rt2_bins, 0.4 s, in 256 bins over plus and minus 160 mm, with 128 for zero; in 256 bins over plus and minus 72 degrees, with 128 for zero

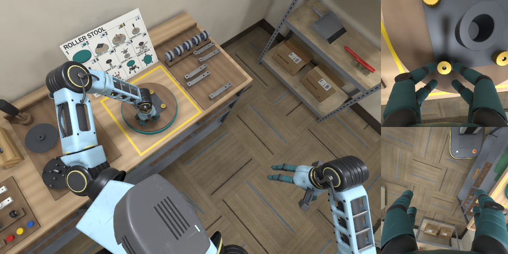R 377 -304 1188, 0 0 -100, 0 100 0, 112, tips 19 -66 131, 19 66 131, -19 66 131, -19 -66 131. L 412 311 848, 0 0 -100, 87 -49 0, 31, tips 19 23 131, 19 -24 131, -19 -22 131, -19 22 131. Base. Camera 118 -10 1861, 34 11 -93, 51 -86 9

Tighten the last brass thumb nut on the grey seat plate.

0 128 128 128 128 128 128 0 128 128 128 128 128 128 128 128 128 128 128 128 140 129 127 128 127 212 211 128 123 128 128 132 128 128 133 128 128 124 128 128 128 128
